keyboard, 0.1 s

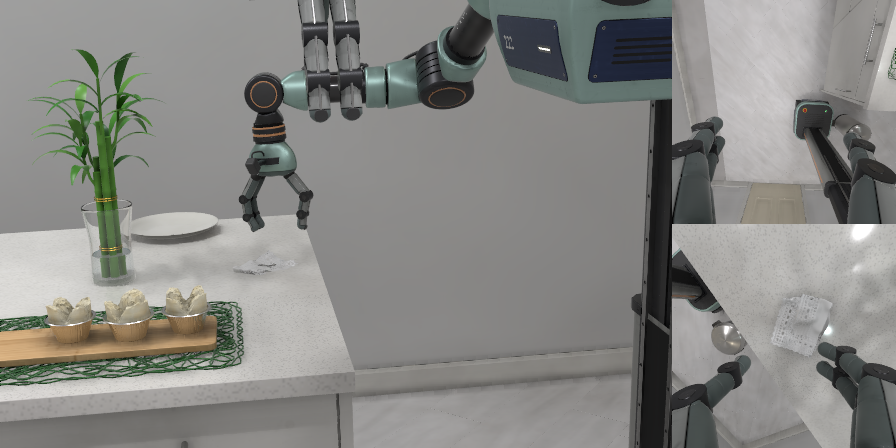R -120 415 1634, 5 100 -3, -93 6 36, 72, tips 0 -45 145, 12 45 146, -12 44 147. L -12 81 739, 0 100 0, -12 0 99, 126, tips 0 75 145, 12 -74 147, -12 -74 147. Camera 1415, -1 25 97, 100 4 0

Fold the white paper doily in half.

R> a1 f1 s1 q2 x1 thumb 0 2 0 index 0 -1 0 middle 0 -2 0
